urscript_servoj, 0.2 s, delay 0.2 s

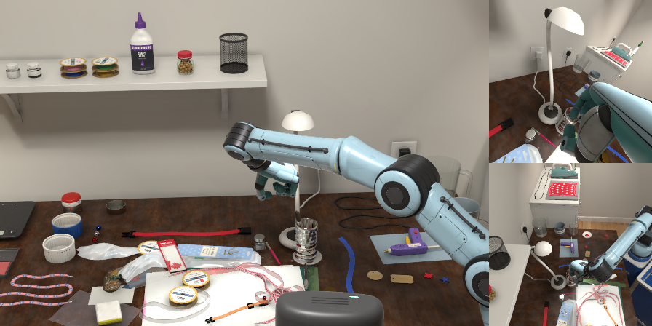R joints -95 19 30 49 -38 90 121, 326 740 209, 7 17 -98, 94 -33 1, 5, tips 21 39 127, 22 71 129, 7 52 88, -12 48 79, -26 47 71. Camera -921 -327 1130, 65 61 -44, 68 -73 -1
servoj([-1.6560, 0.3394, 0.5163, 0.8550, -0.6661, 1.5763, 2.1054])
rq_move(244)
set_thumb([0.021, 0.039, 0.127])
set_index([0.022, 0.071, 0.129])
set_middle([0.007, 0.052, 0.088])
set_ring([-0.012, 0.048, 0.079])
set_little([-0.026, 0.047, 0.071])

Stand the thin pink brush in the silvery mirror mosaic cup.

servoj([-1.6540, 0.6139, 0.4075, 0.6885, -0.6762, 1.8349, 2.0871])
rq_move(240)
set_thumb([0.021, 0.038, 0.128])
set_index([0.021, 0.074, 0.129])
set_little([-0.025, 0.047, 0.072])
